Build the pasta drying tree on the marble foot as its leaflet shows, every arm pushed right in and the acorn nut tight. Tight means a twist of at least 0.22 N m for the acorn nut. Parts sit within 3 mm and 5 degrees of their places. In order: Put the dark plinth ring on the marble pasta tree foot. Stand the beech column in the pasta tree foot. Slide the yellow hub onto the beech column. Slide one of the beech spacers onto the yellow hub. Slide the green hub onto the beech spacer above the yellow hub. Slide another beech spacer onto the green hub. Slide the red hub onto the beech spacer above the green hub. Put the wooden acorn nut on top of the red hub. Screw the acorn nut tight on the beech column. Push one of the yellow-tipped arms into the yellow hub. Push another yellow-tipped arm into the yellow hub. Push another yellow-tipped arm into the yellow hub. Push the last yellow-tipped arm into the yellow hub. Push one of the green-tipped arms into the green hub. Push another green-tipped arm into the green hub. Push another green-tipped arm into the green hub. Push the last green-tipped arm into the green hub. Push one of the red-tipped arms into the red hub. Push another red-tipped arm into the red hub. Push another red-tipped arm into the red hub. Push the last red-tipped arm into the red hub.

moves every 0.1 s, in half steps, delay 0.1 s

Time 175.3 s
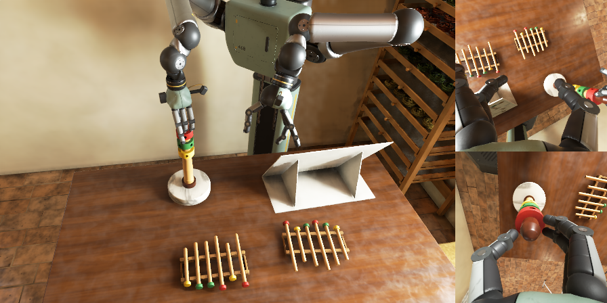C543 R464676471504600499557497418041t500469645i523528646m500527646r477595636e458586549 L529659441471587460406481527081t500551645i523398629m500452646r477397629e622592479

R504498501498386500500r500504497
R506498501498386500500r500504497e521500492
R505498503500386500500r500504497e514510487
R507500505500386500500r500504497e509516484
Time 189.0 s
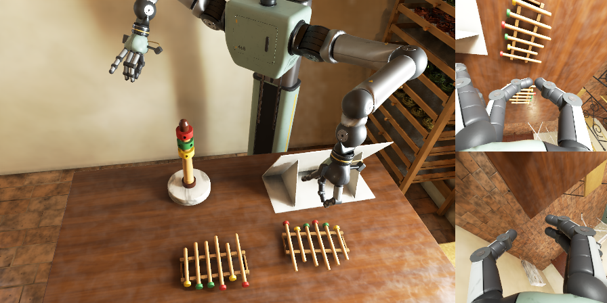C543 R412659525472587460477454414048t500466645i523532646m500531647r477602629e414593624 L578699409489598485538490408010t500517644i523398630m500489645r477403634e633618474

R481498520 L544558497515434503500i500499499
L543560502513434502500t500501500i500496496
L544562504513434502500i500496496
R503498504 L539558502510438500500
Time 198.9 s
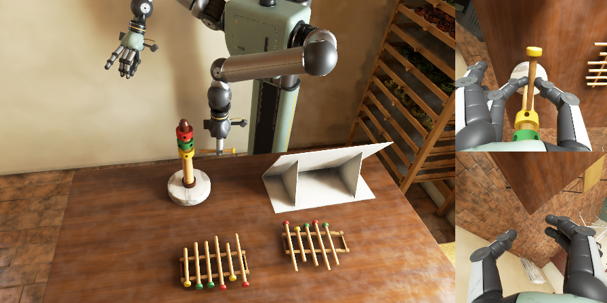C543 R409659527471587460477453415048t500466645i523532646m500531647r477602629e414595628 L496706473500600500504500400006t500513644i523422645m500489646r477416643e565609464

hold
L497498505500498500500
L492496510500494500500
L490496510500492500500e483496505
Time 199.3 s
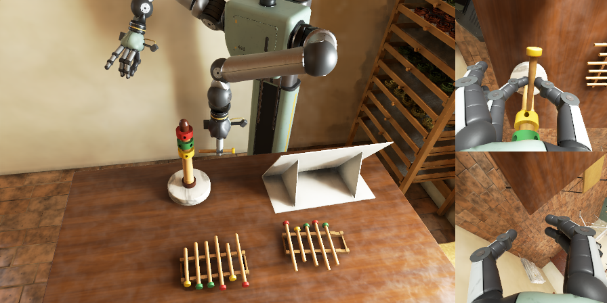C543 R409659527471587460477453415048t500466645i523532646m500531647r477602629e414595628 L495705474500600500506500400006t500513644i523422645m500489646r477416643e564609464

L491498508500494500500e485490507
L497498505e487486509
Le491486508
hold
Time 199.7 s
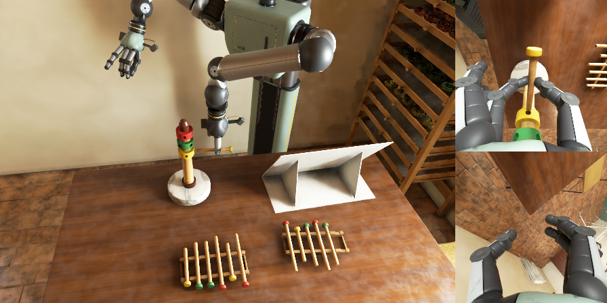C543 R409659527471587460477453415048t500466645i523532646m500531647r477602629e414595628 L493705475500600500509500400006t500513644i523422645m500489646r477416643e562606466

hold
hold
L498496500
L492496500
L488496500
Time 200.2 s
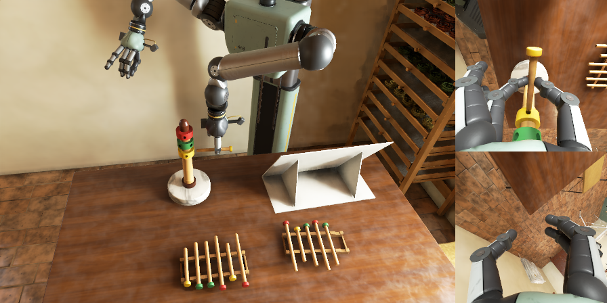C543 R409659527471587460477453415048t500466645i523532646m500531647r477602629e414595628 L493705475500600500509500400006t500513644i523422645m500489646r477416643e561606466

L488498500
hold
hold
hold
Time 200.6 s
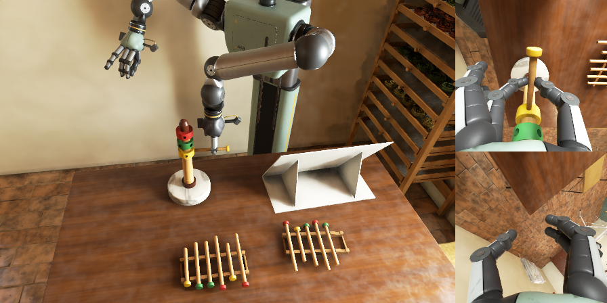C543 R409660527471587460477453415048t500466645i523532646m500531647r477602629e414595628 L490705475500600500509500400006t500513644i523422645m500489646r477416643e559606467

hold
hold
hold
L494498499
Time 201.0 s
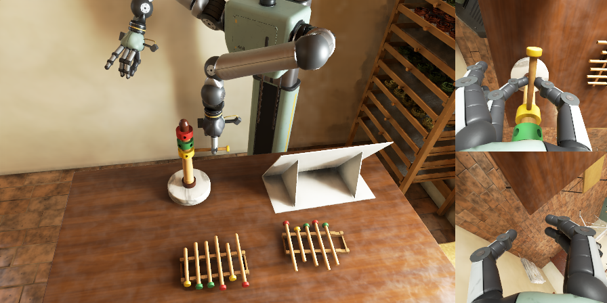C543 R409659527471587460477453415048t500466645i523532646m500531647r477602629e414595628 L491705475500600500509500400006t500513644i523422645m500489646r477416643e559606467

L485500499
L484500499
L488500500
L494500501
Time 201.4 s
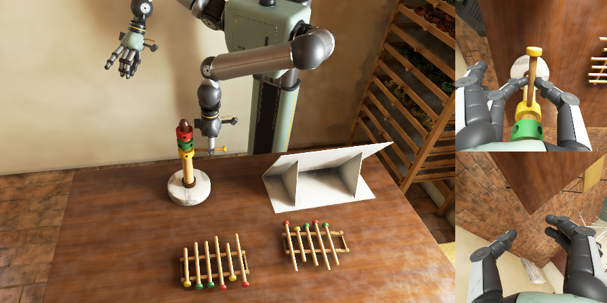C543 R409659527471587460477453415048t500466645i523532646m500531647r477602629e414595628 L487705474501600500509500400006t500513644i523422645m500489646r477416643e556606468

hold
L502498500
hold
hold
Lt500493497m500512495r500496498
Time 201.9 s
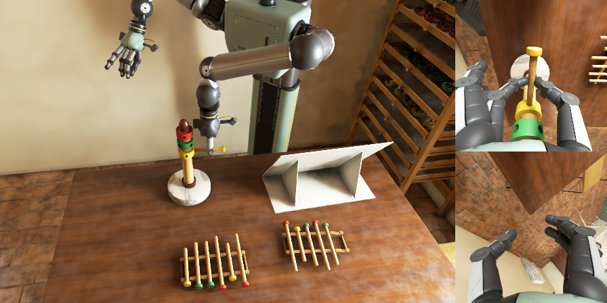C543 R409659527471587460477453415048t500466645i523532646m500531647r477602629e414595628 L487705474500600500509500400006t500513644i523422645m500489646r477416643e556606468

Lt500498499m500504498r500499499
Lt500501500m500499500r500501500
Lr500501501
Lt500501500r500503502
